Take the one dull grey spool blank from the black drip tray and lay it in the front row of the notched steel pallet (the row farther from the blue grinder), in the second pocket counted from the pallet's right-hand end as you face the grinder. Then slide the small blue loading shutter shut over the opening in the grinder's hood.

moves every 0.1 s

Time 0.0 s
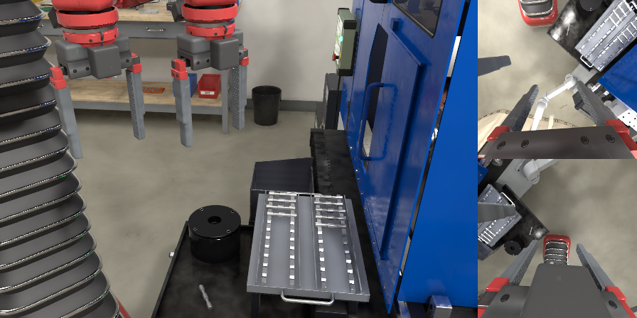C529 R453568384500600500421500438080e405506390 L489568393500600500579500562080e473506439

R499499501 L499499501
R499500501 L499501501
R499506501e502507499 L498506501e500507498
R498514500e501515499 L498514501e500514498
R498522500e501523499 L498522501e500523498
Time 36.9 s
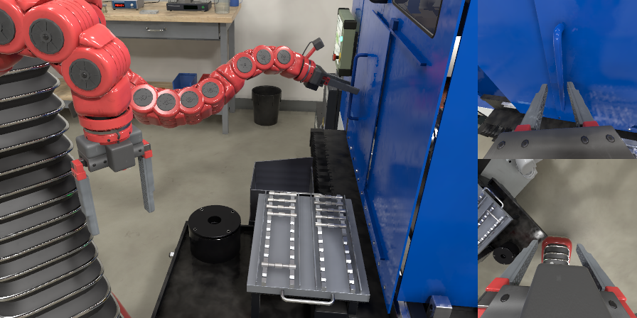C529 R453600385500600500421500438080e405539390 L583606547592537510511500401040e480599515

R498499499 L497498499
L492496500
L485493500500500500506
L476488499
L469485497500500499507
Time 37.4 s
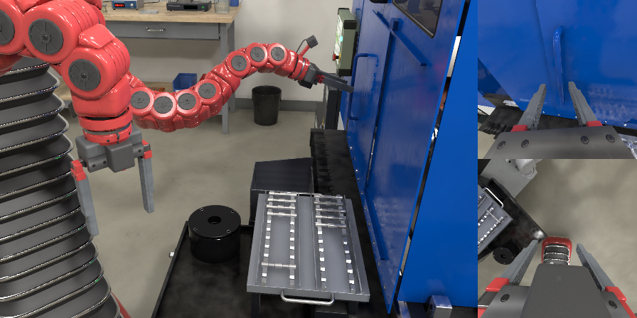C529 R453600385500600500421500438080e405539390 L577603546592537510510500401050e478599512

L465485493
L464486490500500500504e490500475
L465486486
L467487482500500501504
R498499500 L468487479
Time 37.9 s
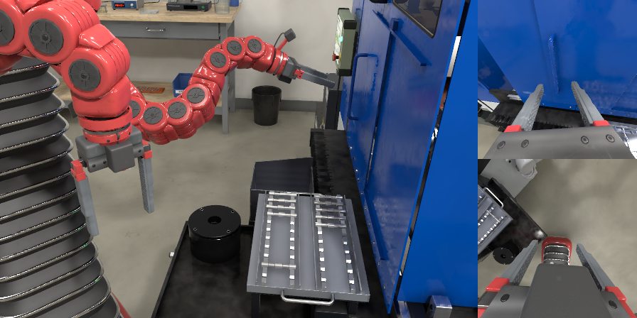C529 R453600385500600500421500438080e405539390 L561598540593537509510500401058e473598500

L469488477
L474489480
L481491484
L489494491e497495487
L494497496500500500503
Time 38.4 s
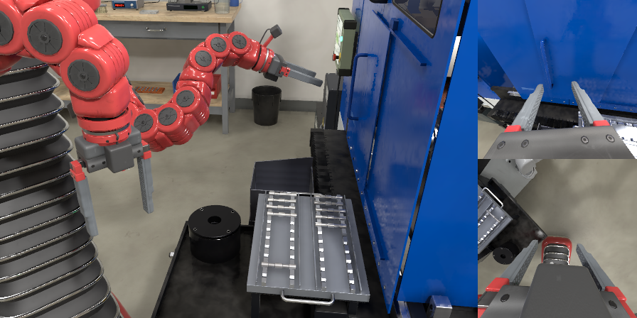C529 R453600385500600500421500438080e405539390 L553594533592537509510500401058e470596491

hold
R499499500
hold
hold
hold
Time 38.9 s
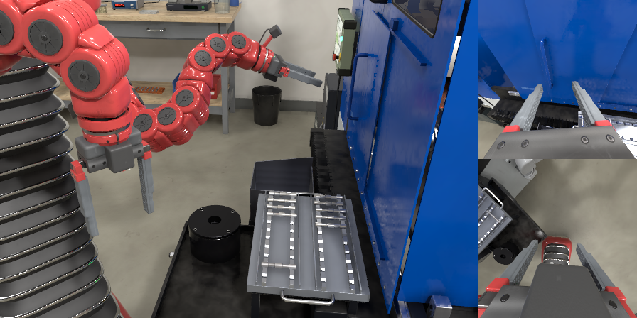C529 R453600384500600500421500438080e405539390 L552594533593537510510500401061e470596490

hold
hold
hold
hold
hold
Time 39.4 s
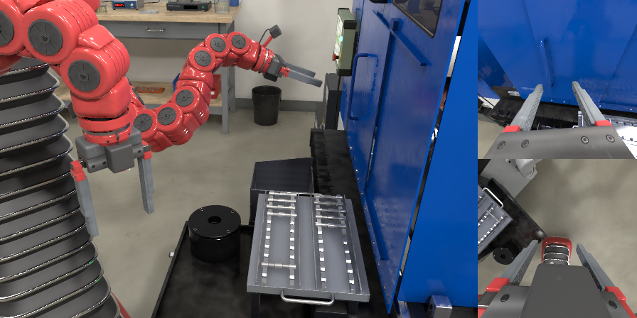C529 R453600385500600500421500438080e405539390 L552594533593537510510500401061e470596490

done
